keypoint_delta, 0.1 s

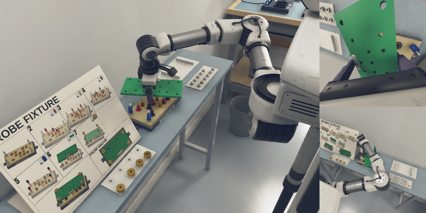R -36 607 893, 3 94 33, -11 33 -94, 108. Base. Camera 710, -1 61 79, 100 1 0

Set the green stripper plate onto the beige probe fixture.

R495500501526503486496496511
